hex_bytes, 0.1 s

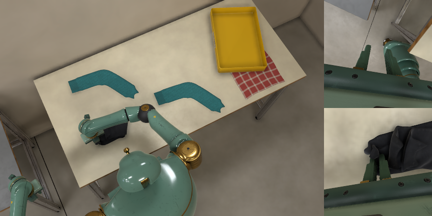R -287 1863 554, 4 100 3, 85 -6 53, 8. L -527 1715 240, 0 100 0, 79 0 62, 33. Base. Camera 2679, 3 93 37, 100 -3 0

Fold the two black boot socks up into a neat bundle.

7FF804801800800800F69800800800800800800B35800800800
